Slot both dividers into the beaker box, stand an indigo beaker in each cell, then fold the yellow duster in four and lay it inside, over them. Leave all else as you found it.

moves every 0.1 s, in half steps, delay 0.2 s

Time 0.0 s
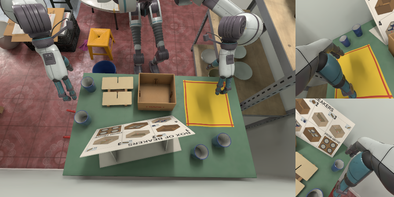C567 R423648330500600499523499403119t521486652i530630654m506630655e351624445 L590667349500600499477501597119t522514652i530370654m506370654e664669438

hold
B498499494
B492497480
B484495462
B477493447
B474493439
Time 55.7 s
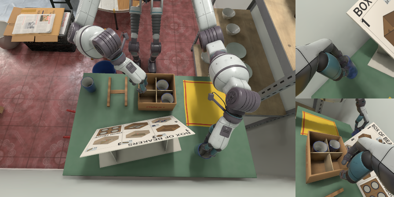C567 R490669340502600496580496440019t521538653i529578654m506578654e405678424 L573672272496599489533512594000t521449652i529429654m506428654e592661408

R371508518507498506500 L471456602504514501500
R373504518505496505500 L469480618504516499500
R373504518505496505500 L465498625504518499500
R373506516505498505500 L464500623504518499500
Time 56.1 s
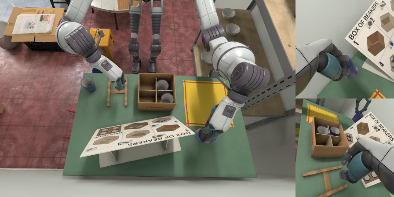C567 R463670343498600500581501442019t521538653i529578654m506578654e388676433 L568658289496599489540512591000t522449652i529430654m506429654e598663412

R375514517507498506500 L454502619506520501500
R384526514507496506500 L443502614506520501500
R424550509 L424502600506522499500
R468568505 L407502585506524499500
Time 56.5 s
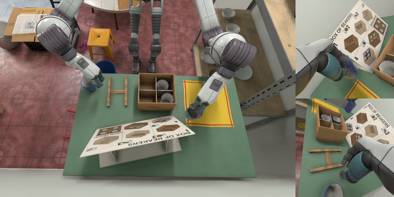C567 R437672347495600503582506443019t521538653i529578654m506578654e374672443 L560657314496599490551511585000t522449652i529430654m506429654e604675423

R496552501 L389504563506524499500
R500520498 L379504544506522499500
L374500531504522499500
L373500524504522501500
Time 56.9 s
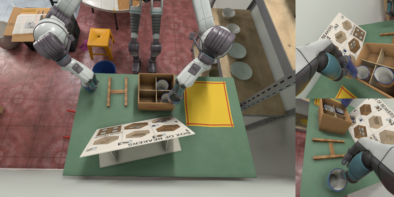C567 R430682348494600504583507444019t521538653i529578654m506578654e369674450 L540658330496600493564508576000t522449652i529430654m506429654e602681426

L387502519502520500500
L411500514502516500500
L449498507
hold
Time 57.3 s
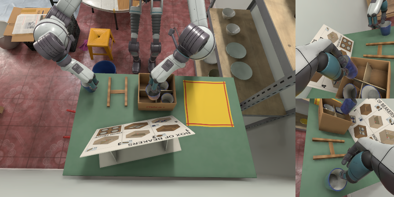C567 R430682348494600504583507444019t521538653i529578654m506578654e369674450 L515658335496600495575506566000t522449652i529430654m506429654e589681420

L500500500
hold
Lt503477490i500515494m500511495
hold
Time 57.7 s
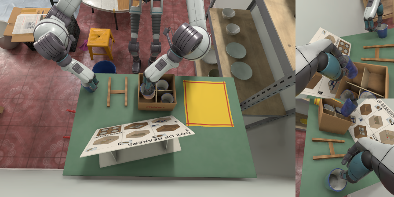C567 R430682348494600504583507444019t521538653i529578654m506578654e369674450 L511658336496600496576505565000t522449652i529430654m506429654e586680419

R500500502
R500498502
hold
hold
